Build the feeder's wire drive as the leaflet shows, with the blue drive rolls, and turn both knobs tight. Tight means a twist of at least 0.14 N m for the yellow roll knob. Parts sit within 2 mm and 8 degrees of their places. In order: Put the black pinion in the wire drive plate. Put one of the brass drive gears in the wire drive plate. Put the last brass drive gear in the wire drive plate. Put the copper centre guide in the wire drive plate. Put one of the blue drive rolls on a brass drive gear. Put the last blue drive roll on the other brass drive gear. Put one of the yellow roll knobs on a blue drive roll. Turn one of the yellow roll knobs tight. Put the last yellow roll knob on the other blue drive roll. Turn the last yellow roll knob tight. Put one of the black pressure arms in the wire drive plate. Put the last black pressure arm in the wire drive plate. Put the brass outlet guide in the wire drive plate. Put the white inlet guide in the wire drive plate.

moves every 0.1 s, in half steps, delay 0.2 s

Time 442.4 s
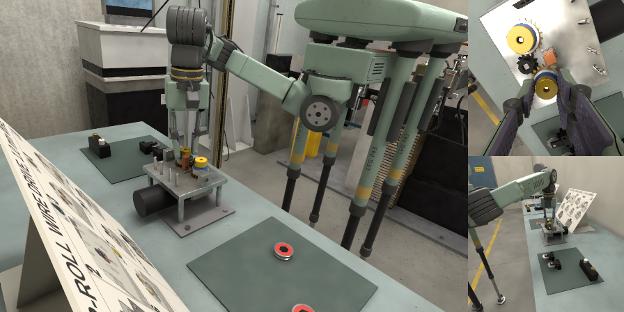C525 R478566398500600500404500472025e489524485

hold
R500500500500508500500
R500500500500546500500
R500500500500584500500
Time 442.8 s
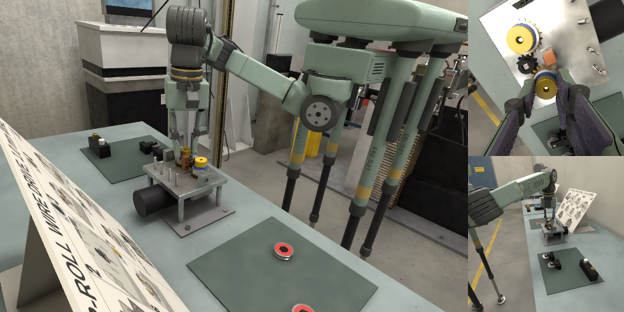C525 R478566398500600500404500472024e489525485

R502500501500602500500
R502500501500604500500e510478503
R502500501500604500500e504490501
R502500501500602500500e502498501
